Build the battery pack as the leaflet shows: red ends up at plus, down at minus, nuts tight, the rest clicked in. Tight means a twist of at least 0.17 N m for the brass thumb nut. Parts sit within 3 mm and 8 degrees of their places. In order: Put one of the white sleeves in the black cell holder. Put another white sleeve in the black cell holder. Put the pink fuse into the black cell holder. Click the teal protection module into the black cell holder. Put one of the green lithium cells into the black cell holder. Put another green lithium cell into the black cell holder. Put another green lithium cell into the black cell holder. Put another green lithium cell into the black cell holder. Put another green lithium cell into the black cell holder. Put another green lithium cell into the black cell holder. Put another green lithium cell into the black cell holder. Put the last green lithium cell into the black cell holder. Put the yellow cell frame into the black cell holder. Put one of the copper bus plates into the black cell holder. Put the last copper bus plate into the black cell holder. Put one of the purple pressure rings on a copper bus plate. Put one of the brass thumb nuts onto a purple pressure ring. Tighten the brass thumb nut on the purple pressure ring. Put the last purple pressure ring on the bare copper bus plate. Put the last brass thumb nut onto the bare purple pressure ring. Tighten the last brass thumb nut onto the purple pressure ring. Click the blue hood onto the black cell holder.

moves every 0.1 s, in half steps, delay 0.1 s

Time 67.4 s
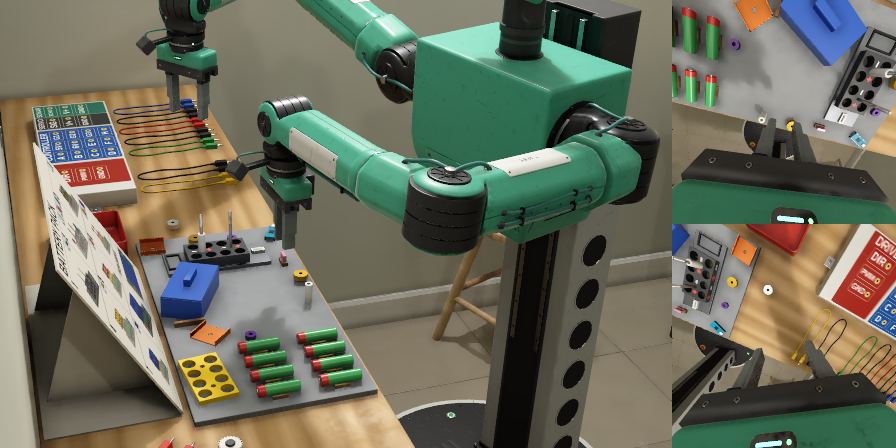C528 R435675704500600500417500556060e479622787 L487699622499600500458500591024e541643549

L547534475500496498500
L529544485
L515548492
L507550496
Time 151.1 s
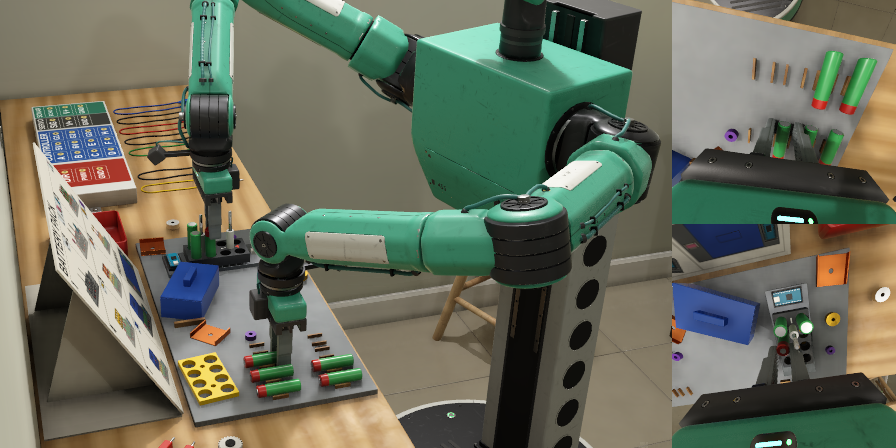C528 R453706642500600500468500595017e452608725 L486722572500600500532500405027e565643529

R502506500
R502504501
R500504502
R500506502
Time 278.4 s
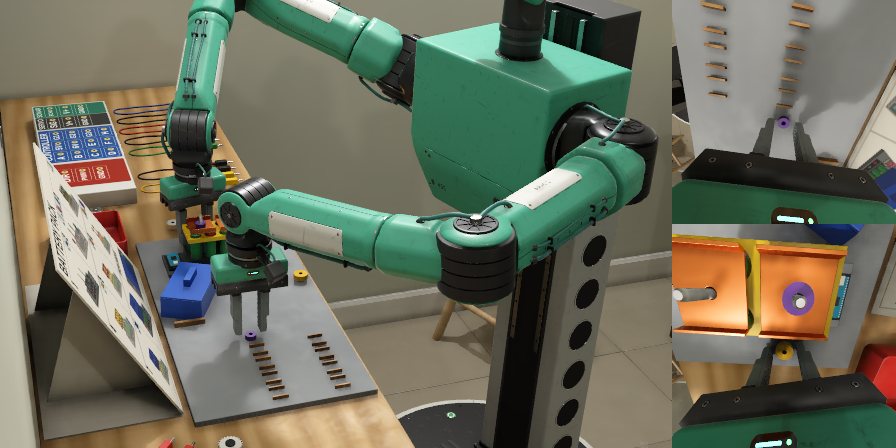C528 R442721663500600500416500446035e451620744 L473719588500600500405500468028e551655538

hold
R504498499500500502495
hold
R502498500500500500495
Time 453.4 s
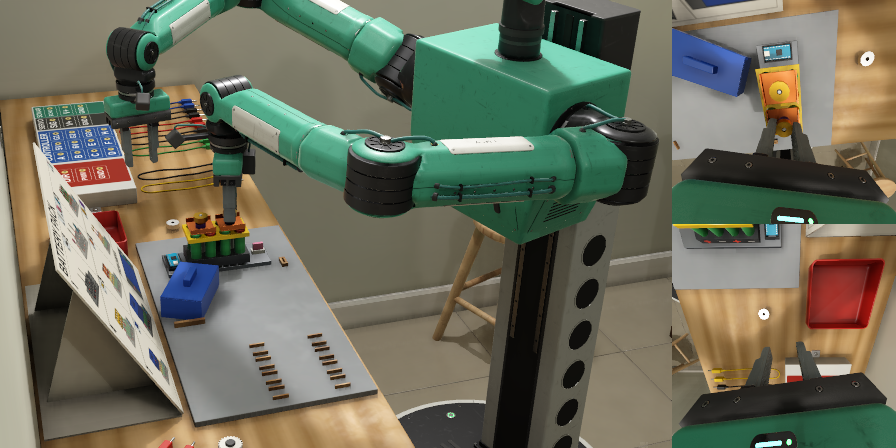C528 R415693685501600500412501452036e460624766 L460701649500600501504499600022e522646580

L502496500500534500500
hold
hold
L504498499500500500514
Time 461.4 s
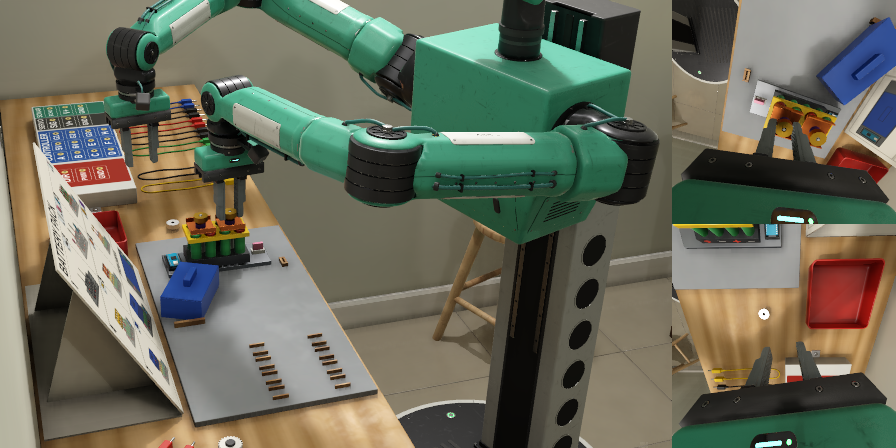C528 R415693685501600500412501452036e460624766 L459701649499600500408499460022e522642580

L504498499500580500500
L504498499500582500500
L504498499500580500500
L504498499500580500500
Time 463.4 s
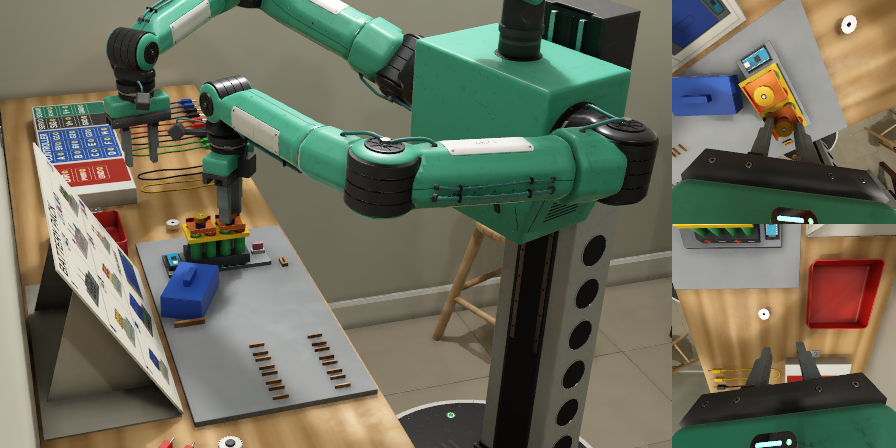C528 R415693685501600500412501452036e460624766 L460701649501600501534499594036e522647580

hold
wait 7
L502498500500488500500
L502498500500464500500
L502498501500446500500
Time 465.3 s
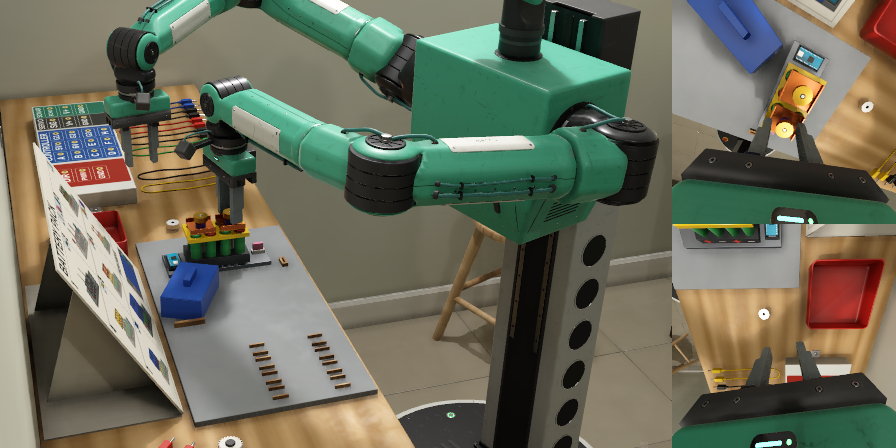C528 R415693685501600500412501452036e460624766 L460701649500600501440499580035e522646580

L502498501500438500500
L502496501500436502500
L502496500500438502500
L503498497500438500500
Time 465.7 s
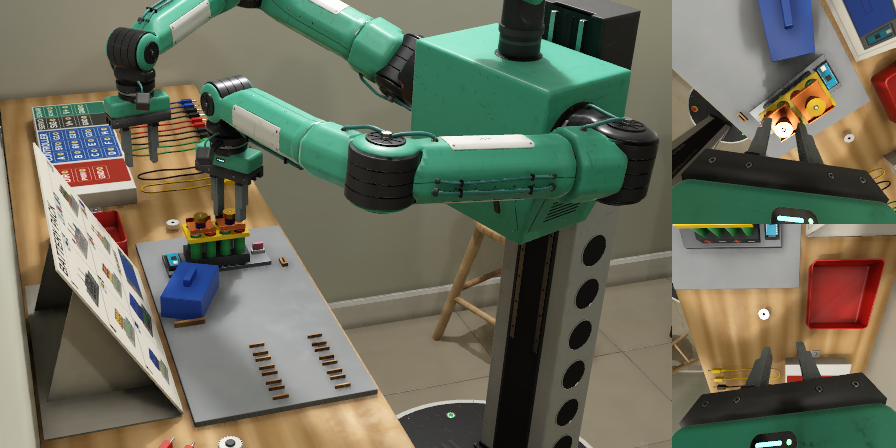C528 R415693685501600500412501452036e460624766 L459701649499600501410499544035e522645580

L504498499500438500500
L502498501500438500500
L502498501500436500500
L504498499500438500500
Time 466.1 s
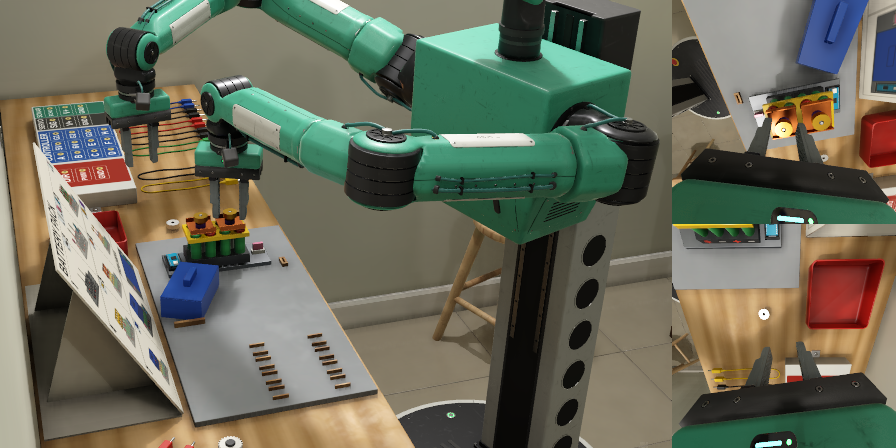C528 R415693685501600500412501452036e460624766 L459701649499600500400499499035e522644580

L504498499500438502500
L504498499500438502500
L502498500500438500500
L502498500500438500500
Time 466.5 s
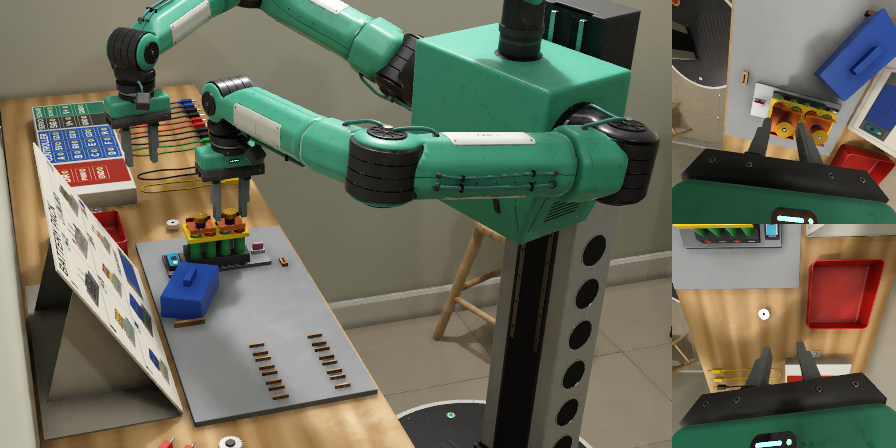C528 R415693685501600500412501452036e460624766 L459701649499600500411499455035e522643580

L502498500500438500500
L503498497500436500500
L504498499500438502500
L504498499500438502500
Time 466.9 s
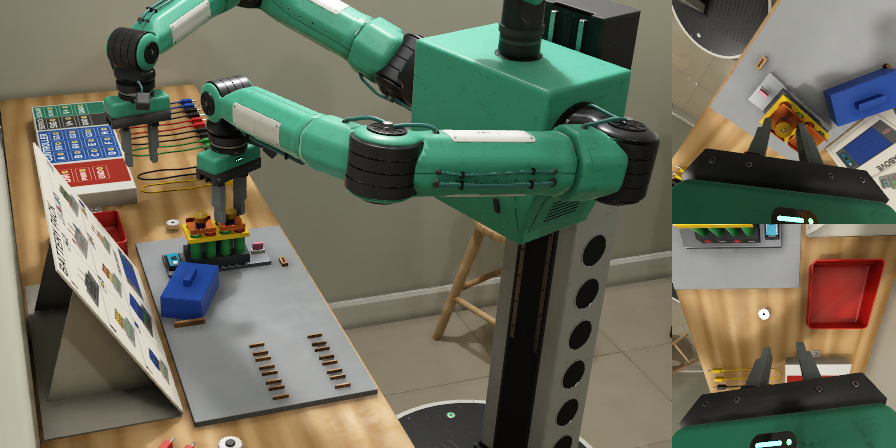C528 R415693685501600500412501452036e460624766 L459701649499600499441499419035e522641580

L504498499500450500500
L502498500500474500500
L502498500500492500500
hold
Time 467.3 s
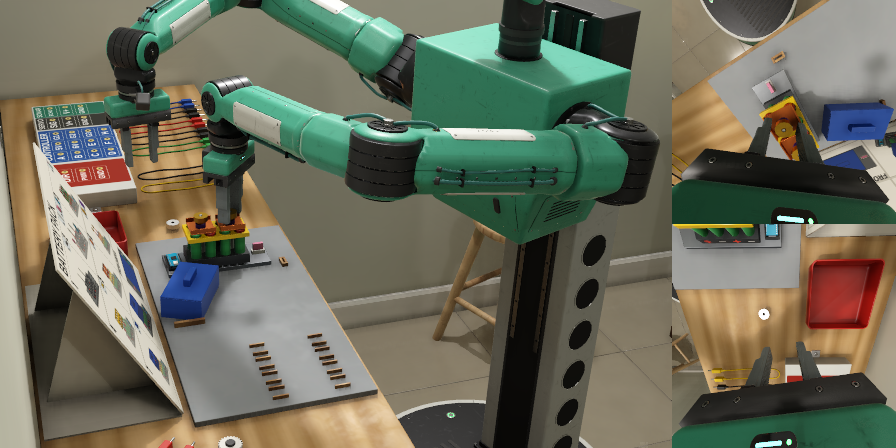C528 R415693685501600500412501452036e460624766 L459701649499600499466499406035e523640580

hold
hold
L504498501
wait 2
L502498500
hold
L502498500500500500496
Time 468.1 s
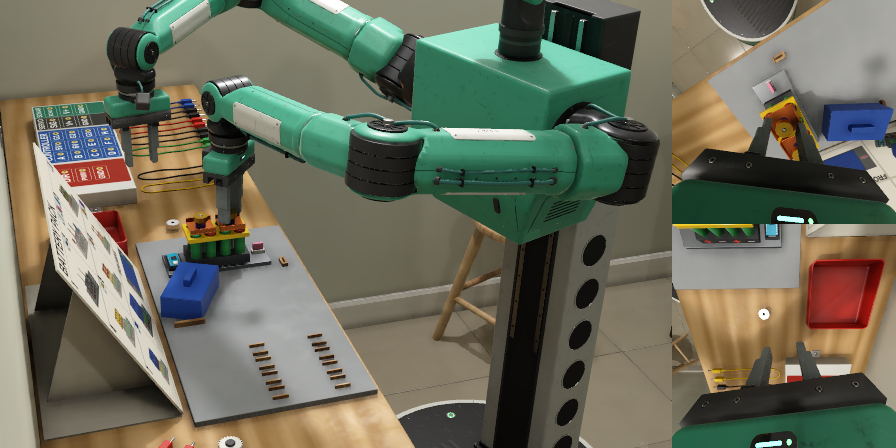C528 R415693685501600500412501452036e460624766 L459701649499600499466499406035e522640580

hold
hold
L504498499500500500496
hold
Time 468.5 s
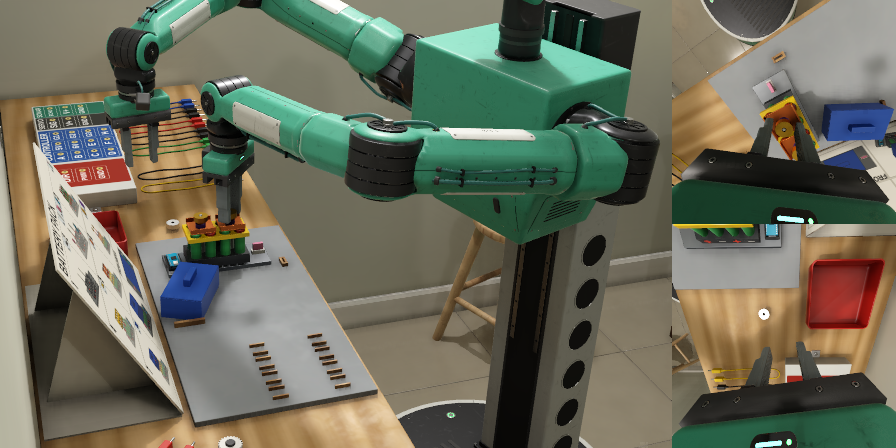C528 R415693685501600500412501452036e460624766 L459701649499600499466499406027e522640581

L504498499500500500496
hold
L502498500500500502496
hold
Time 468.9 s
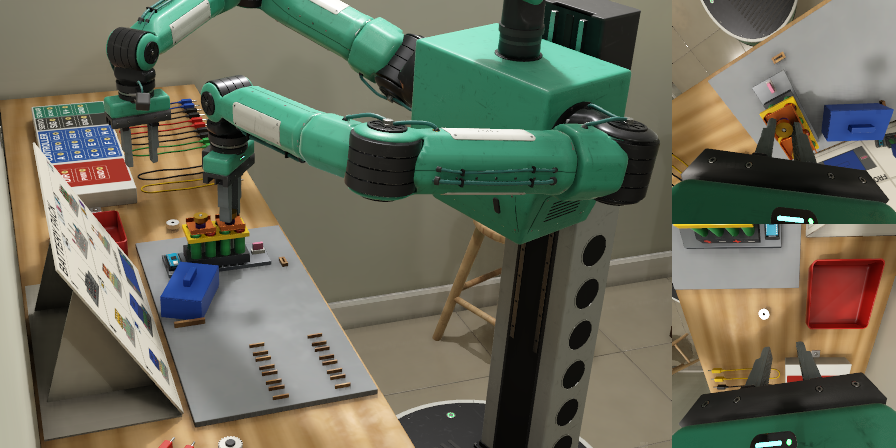C528 R415693685501600500412501452036e460624766 L459701649499600499466499406022e522640581

L502498500500500500496
hold
hold
hold
hold
L504498499
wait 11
L504498499500514500500
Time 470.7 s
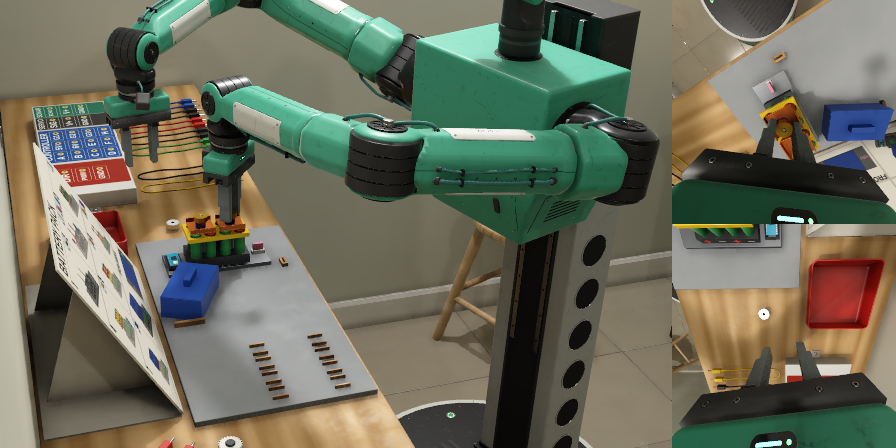C528 R415693685501600500412501452036e460624766 L459701649499600499466499406022e523640580

L502498500500546500500
L502498500500572500500
L502498500500580500500
L502498500500580500500
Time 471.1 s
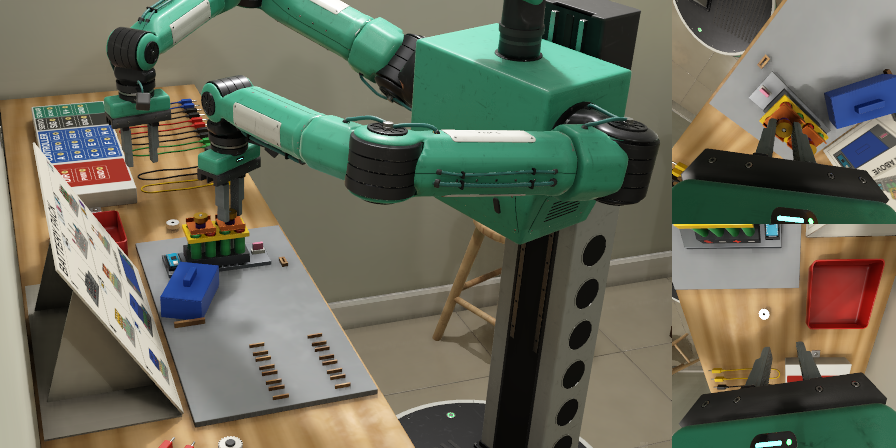C528 R415692685501600500412501452036e460624766 L459701649499600500434499425022e522641580

L502498500500580500500
L502498500500582500500
L504498499500580500500
L504498499500580500500
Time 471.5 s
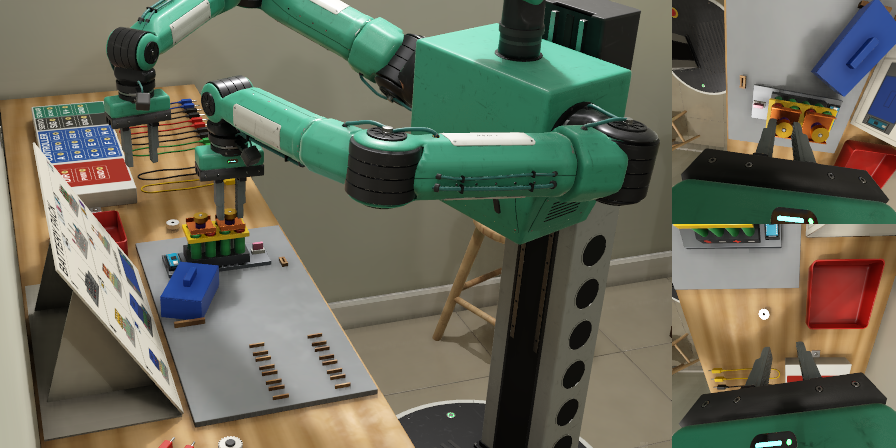C528 R415693685501600500412501452036e460624766 L459701649499600500403499475022e522643580

L504498499500582500500
L504498499500582500500
L504498499500580500500
L504498499500580500500
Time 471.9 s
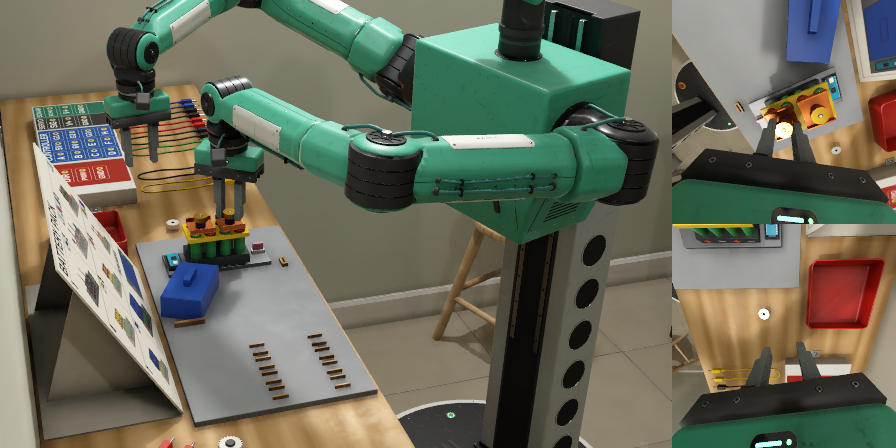C528 R415693685501600500412501452036e460624766 L459701649499600501406499534022e522644579

L502498500500580500500
L502498500500580500500
L502498500500580500500
L502498500500580500500
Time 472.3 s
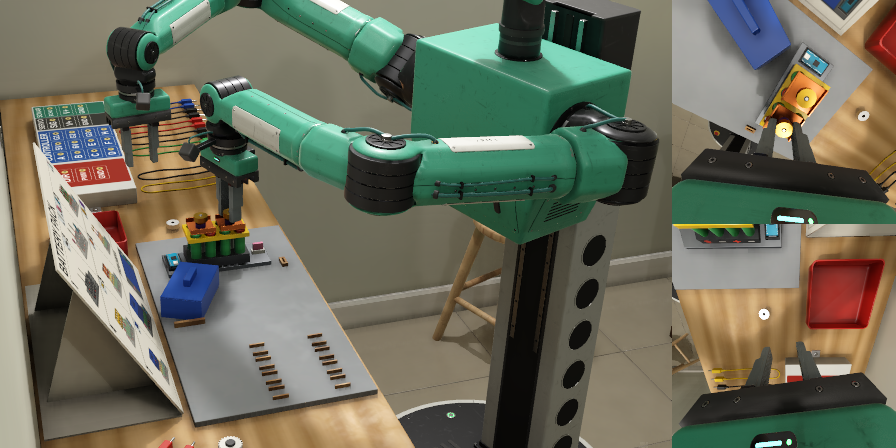C528 R415692685501600500412501452036e460624766 L459701649500600501441499581022e522645580

L502498500500580500500
L504498499500582500500
L504498499500582500500
L504498499500580500500
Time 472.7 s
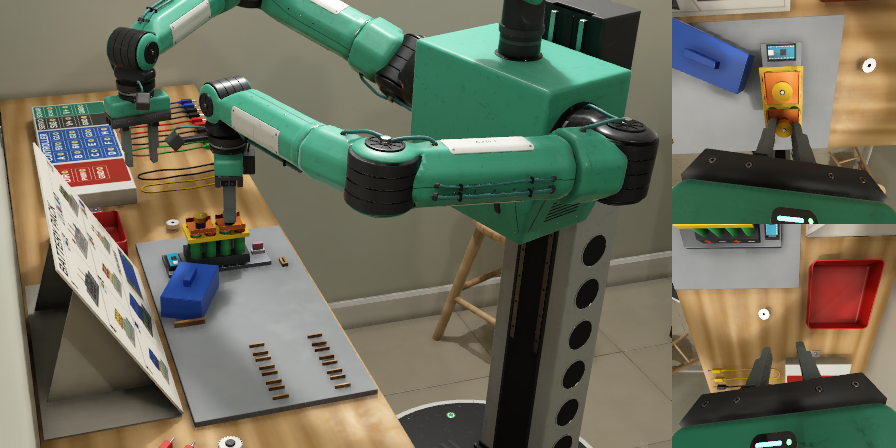C528 R415693685501600500412501452036e460624766 L459701649501600501497499600022e522646580

L504498499500564500500
L504498499500536500500
hold
hold
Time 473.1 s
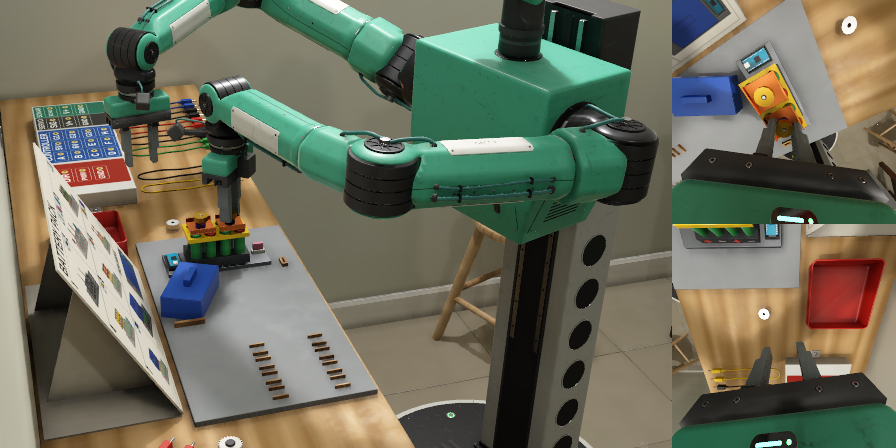C528 R415693685501600500412501452036e460624766 L459701649501600501534499594022e522647580

L504498499500500500515
L504498499500500500513
hold
hold
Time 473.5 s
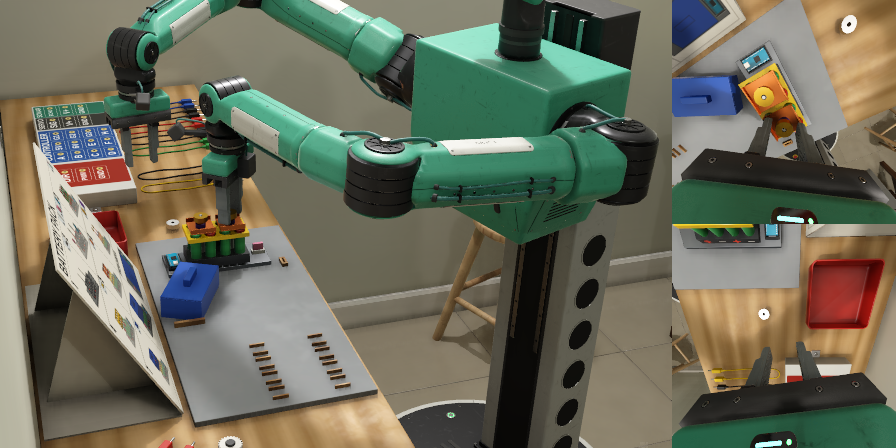C528 R415693685501600500412501452036e460624766 L460701649501600501534499594035e522647580

L502498501
hold
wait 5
L502496500500500500496
hold
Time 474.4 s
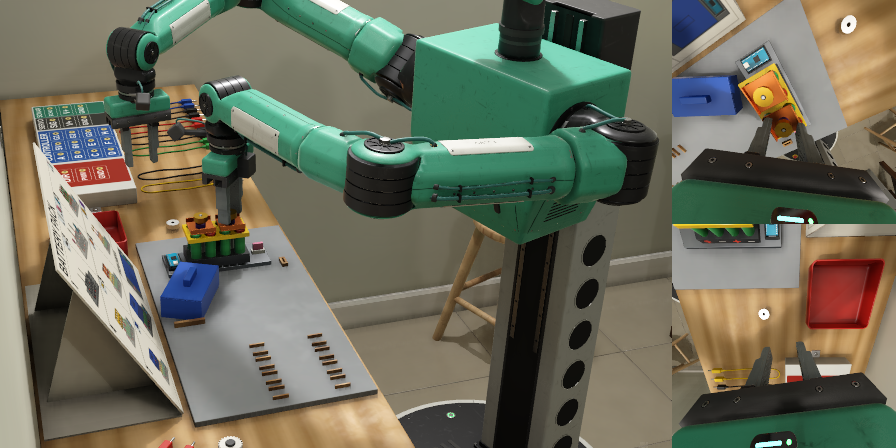C528 R415693685501600500412501452036e460624766 L460701649501600501534499594035e522647580

L504498499
L504498499500500502496
hold
L502498500500500500496
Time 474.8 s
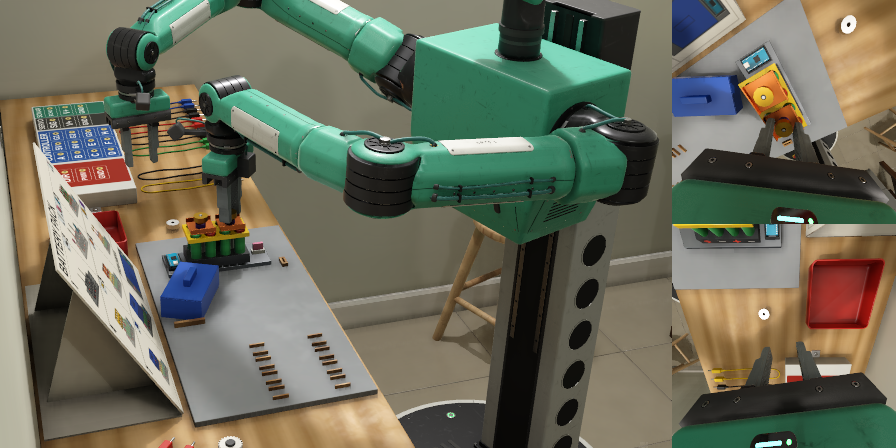C528 R415693685501600500412501452036e460624766 L460701649501600501534499594027e522647580

hold
L504498501500500500496
L504498499
L504498499500500500496
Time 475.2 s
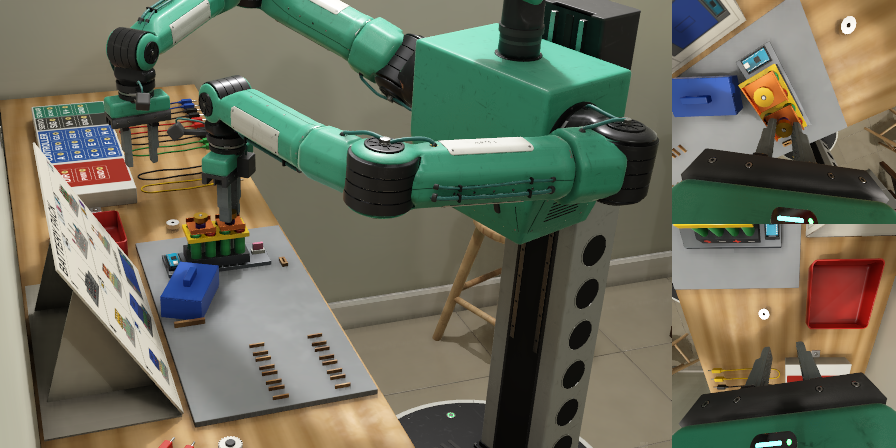C528 R415693685501600500412501452036e460624766 L459701649501600501534499594023e522647580

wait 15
L502498500
hold
hold
L502498500500500500515
L502498500500500500513
hold
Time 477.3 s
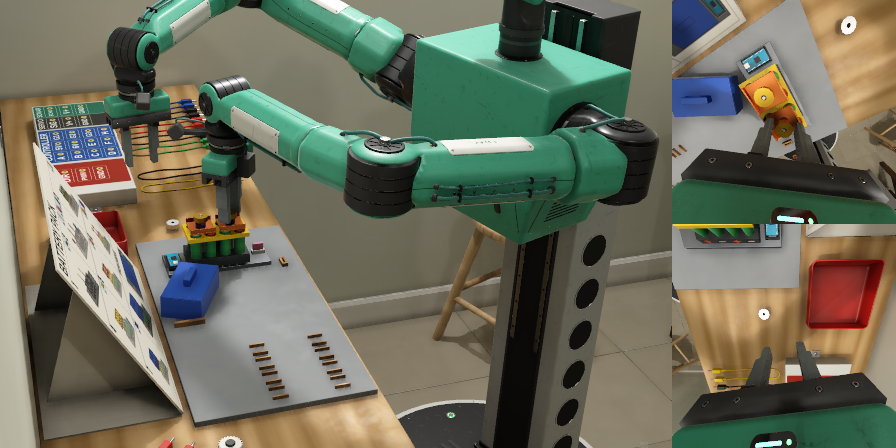C528 R415693685501600500412501452036e460624766 L459701649501600501534499594037e522647580

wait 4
L504498499
hold
hold
hold
L502498500500488500500
L502498500500464500500
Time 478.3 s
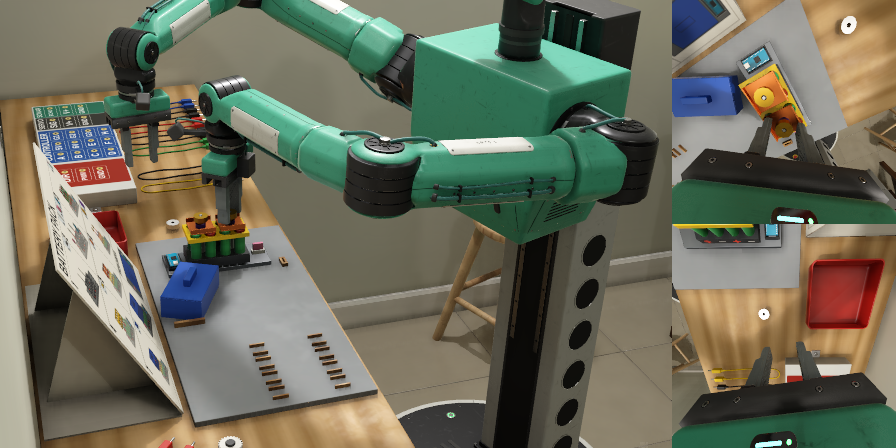C528 R415693685501600500412501452036e460624766 L459701649501600501534499594035e522647580

L504498501500444500500
L504498501500438500500
L504498499500438500500
L501498498500438500500
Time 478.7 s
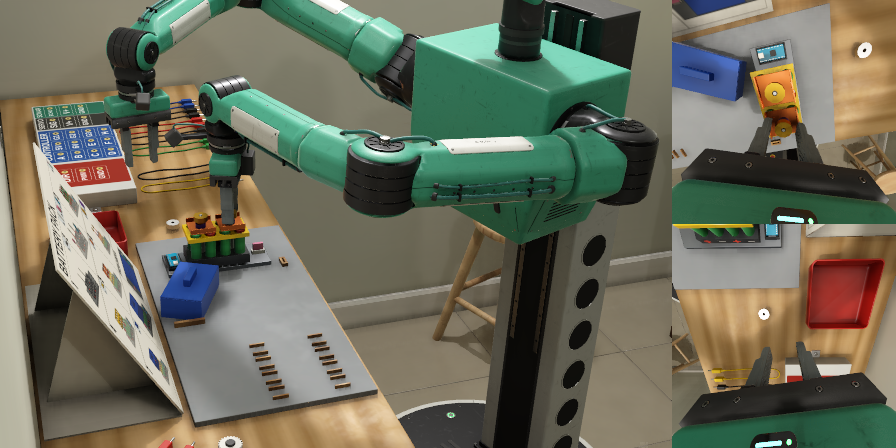C528 R415693685501600500412501452036e460624766 L459701650501600501500499600035e522646580

L502498500498438500500
L504498499498438500500
L504498501500438500500
L504498499500438500500
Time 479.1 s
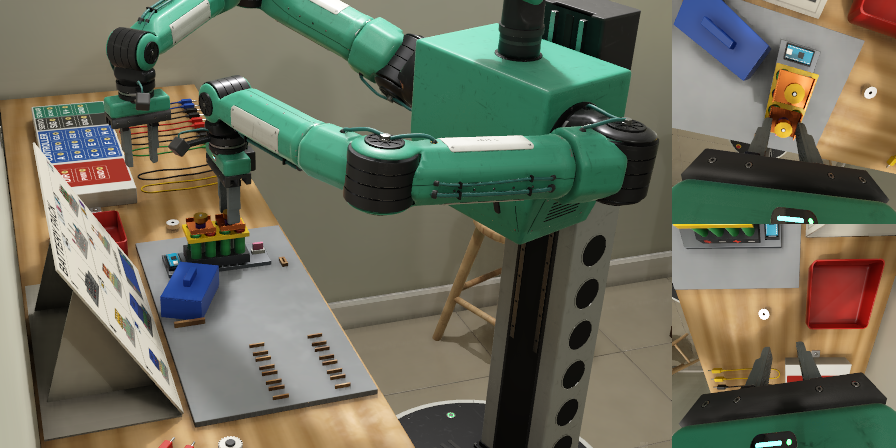C528 R415693685501600500412501452036e460624766 L459701649501600500455500589035e522646580

L502498500500438500500
L502498500500438500500
L504498499500438500500
L504496499500436500500
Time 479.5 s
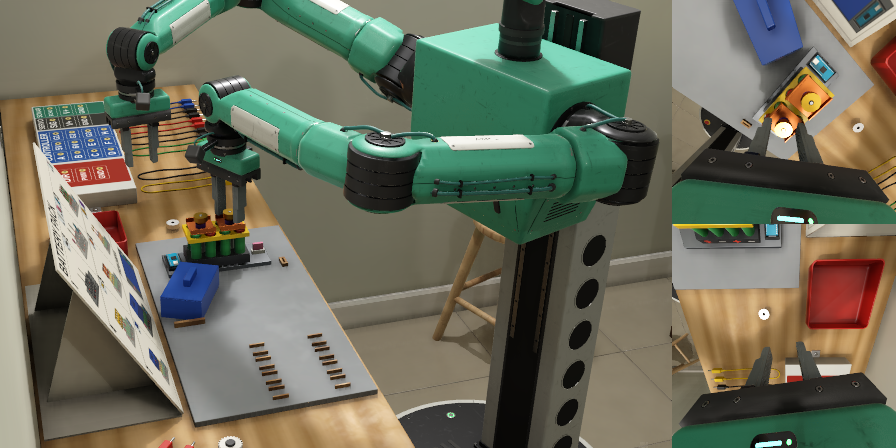C528 R415693685501600500412501452036e460624766 L459701649501600501420500560035e522645580

L504496499500438500500
L502498500500438500500
L502498500500438500500
L502498500500438500500
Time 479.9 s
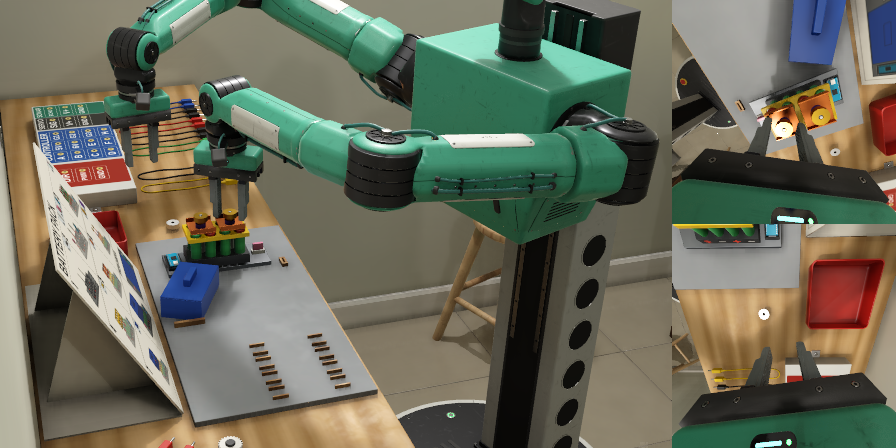C528 R415693685501600500412501452036e460624766 L459701649501600501402501517035e522644580

L504498499500438500500
L504498499498438500500
L504498499498436500500
L502498501500438500500
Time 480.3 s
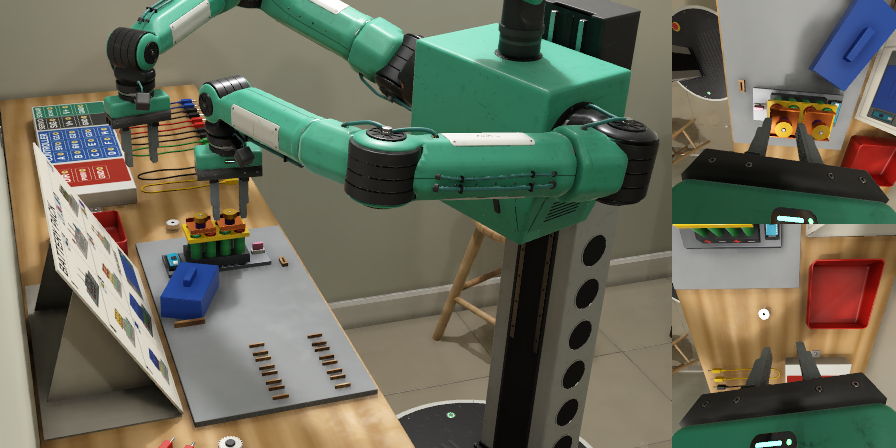C528 R415693685501600500412501452036e460624766 L459701649501600501404501471035e522643580

L502498500500438500500
L502498500500436500500
L504498499500438500500
L504498501500438500500
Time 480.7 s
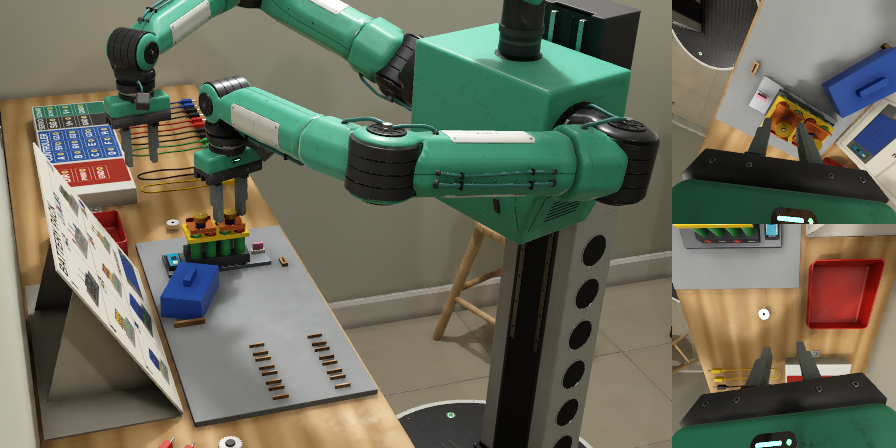C528 R415693685501600500412501452036e460624766 L459701649501600501427501431035e522642580

L504498499500438500500
L502498500500450500500
L502498500500474500500
hold
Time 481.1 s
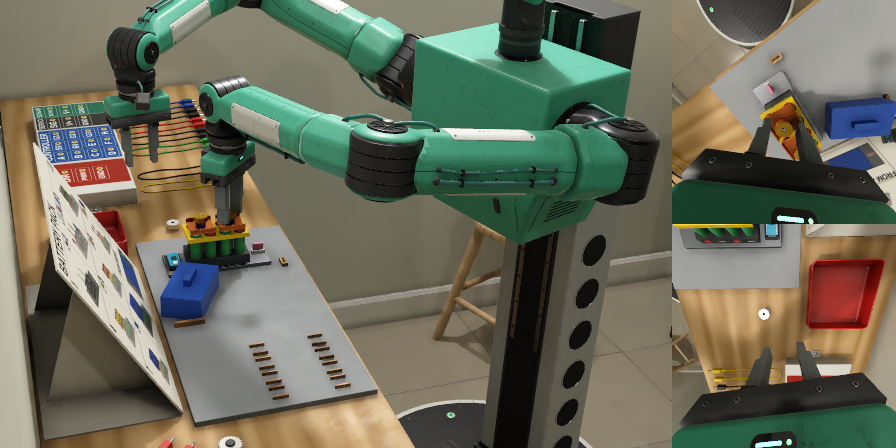C528 R415693685501600500412501452036e460624766 L459701649501600501463501407035e523641580

hold
hold
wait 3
L504498499500500500496
hold
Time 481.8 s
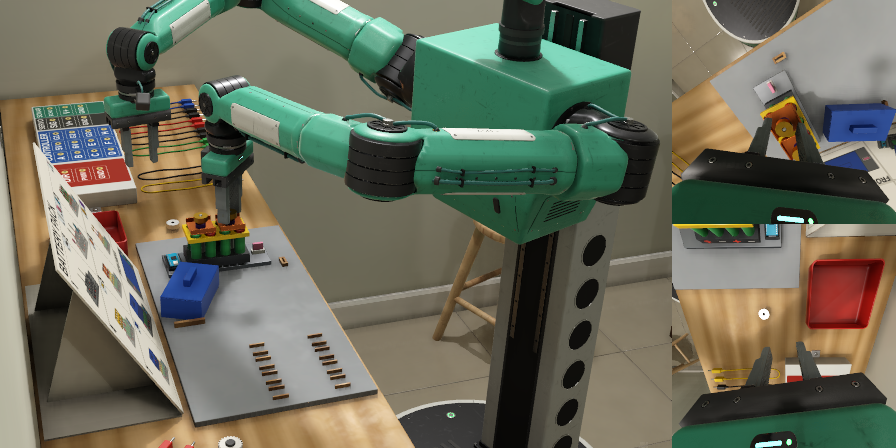C528 R415693685501600500412501452036e460624766 L459701649501600501466501406035e522641581

L504498499500500500496
hold
L502498500500500500496
hold
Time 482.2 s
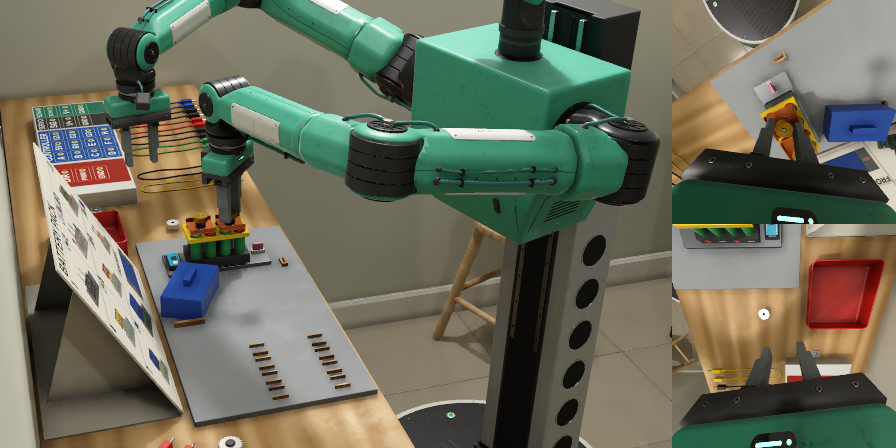C528 R415693685501600500412501452036e460624766 L459701649501600501466501406027e522641580

L504498499500500500496
hold
L504498499500500502496
hold
hold
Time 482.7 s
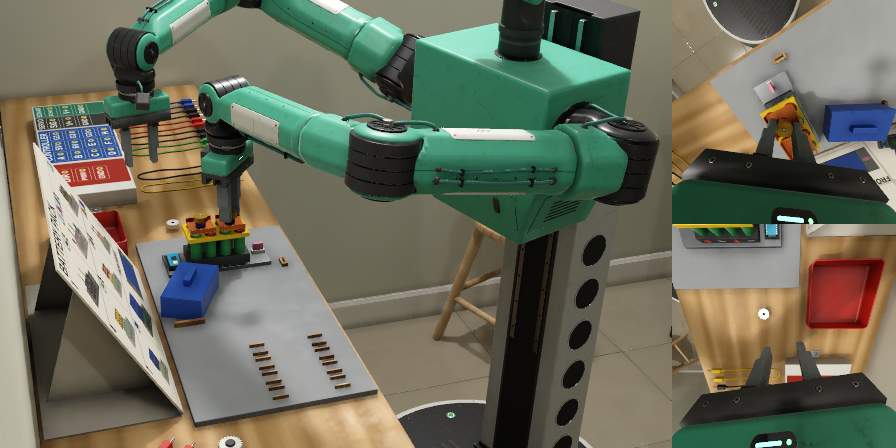C528 R415693685501600500412501452036e460624766 L459701649501600501466501406022e523640580

hold
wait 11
L502498500500506500500
L502498500500518500500
L502498500500526500500
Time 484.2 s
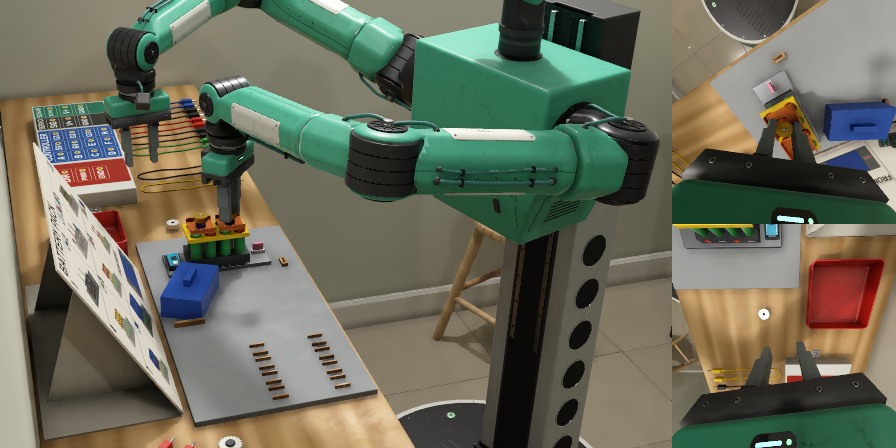C528 R415692685501600500412501452036e460624766 L459701649500600501463501407022e523641580

L502498500500530500500
L502498500500532500500
L502498500500532500500
L504498499500532500500
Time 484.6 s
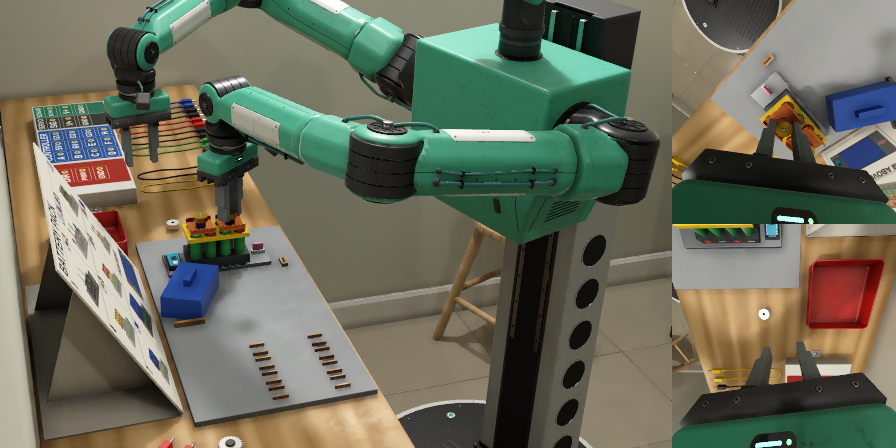C528 R415693685501600500412501452036e460624766 L459701649501600501443501418022e522641580

L504498499500532500500
L504498499500532500500
L504498499500530500500
L502498500500530500500
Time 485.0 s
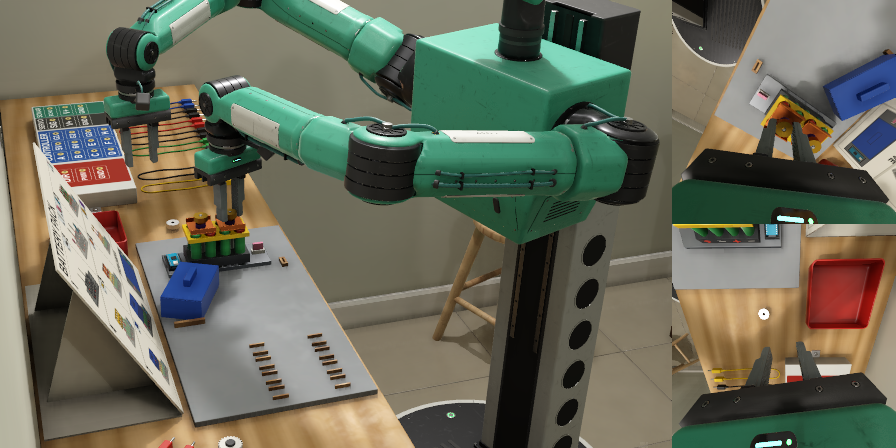C528 R415693685501600500412501452036e460624766 L459701649501600501425501434022e522642580

L502498500500530500500
L502498500500530502500
L502498500500532502500
L502498500500532500500
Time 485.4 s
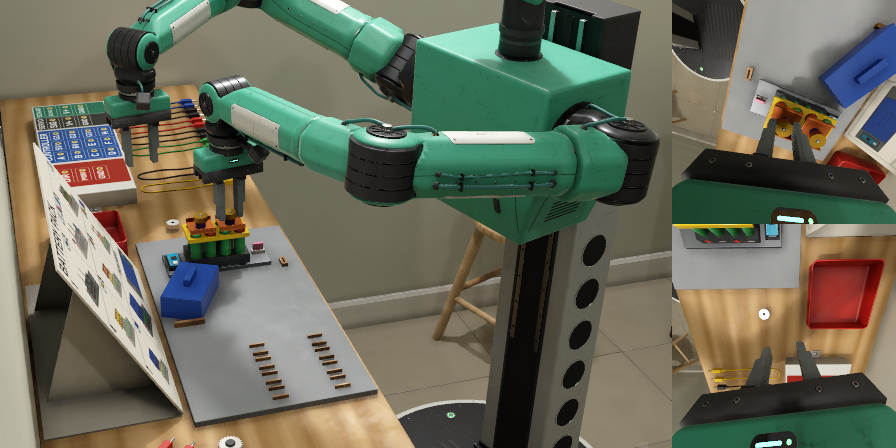C528 R415692685501600500412501452036e460624766 L459701649501600501412501452022e522642580

L504498499500530500500
L504498499500530500500
L504498499500532500500
L504498499500526500500
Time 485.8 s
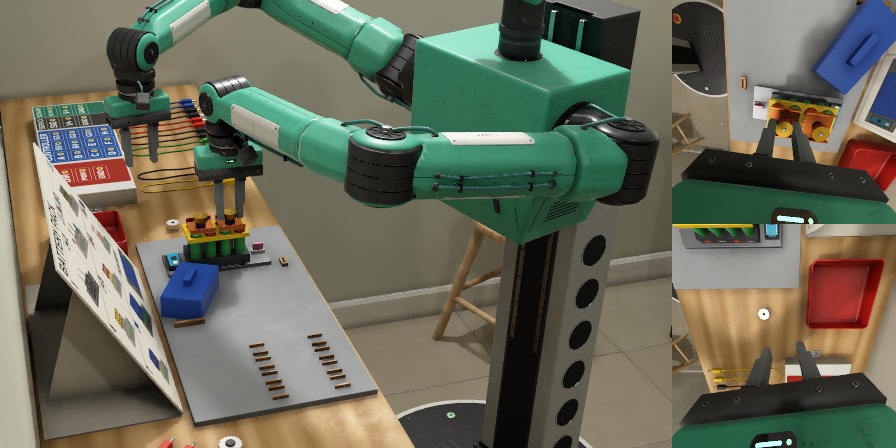C528 R415693685501600500412501452036e460624766 L459701649501600500403501474022e522643580

hold
hold
L502498500500504500500
L504498499500528500500
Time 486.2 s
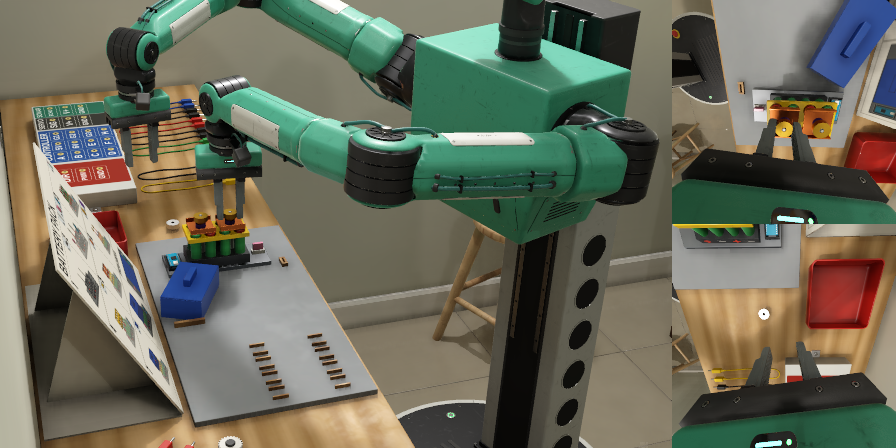C528 R415693685501600500412501452036e460624766 L459701649501600500402501482022e522643580

L504498499500556502500
L504498499502572501500
L502498500502576500500
L502498501500576500500
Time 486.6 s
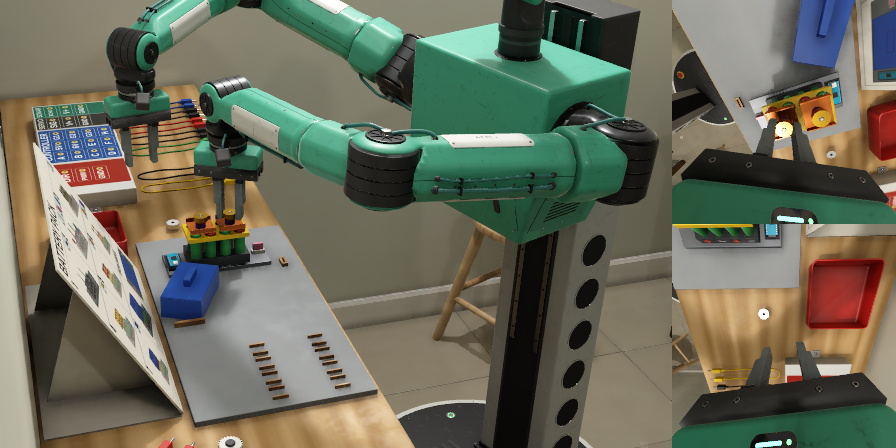C528 R415693685501600500412501452036e460624766 L459701649501600501403500524022e522644580

L502498501500574502500
L502498500500576502500
L502498500500576500500
L502498500500574500500
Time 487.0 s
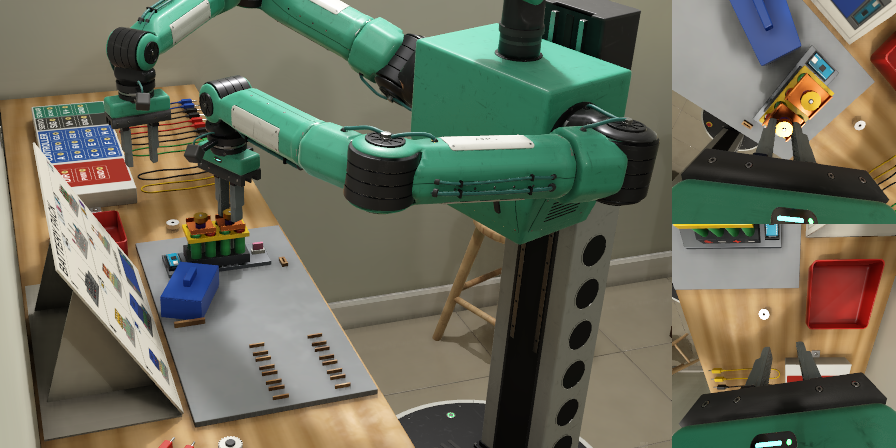C528 R415693685501600500412501452036e460624766 L460701649501600500430500572022e522645580

L504498499502576501500
L504498499502576501500
L504498499500574500500
L504496499500574500500
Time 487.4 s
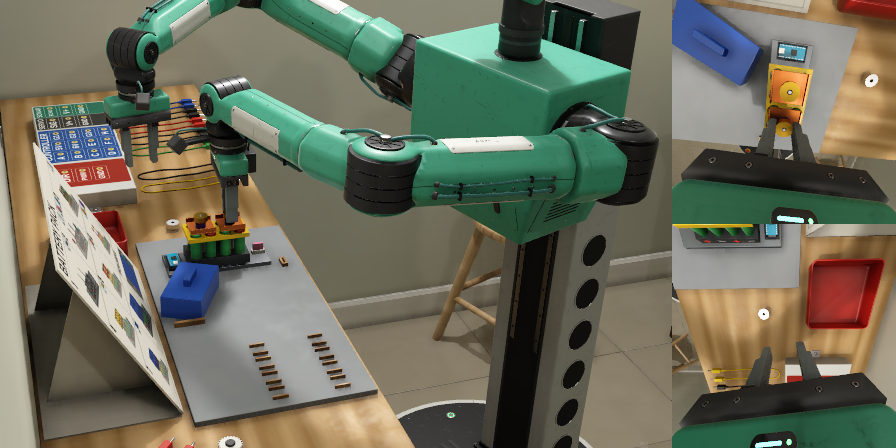C528 R415693685501600500412501452036e460624766 L460701649501600501479500598022e522646580

L502496500500576500500
L502496500500572502500
L502496501502546501500
L502496501500518500500
